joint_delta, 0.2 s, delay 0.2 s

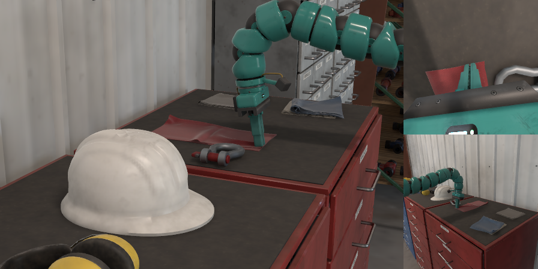R joints 107 33 -33 3 10 -38 5, 414 -669 16, -13 13 -98, 69 72 0, 2. Torso joints 869. Camera 1074 579 458, -36 -89 -29, -93 38 1

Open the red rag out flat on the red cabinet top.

R500501506506499504491502
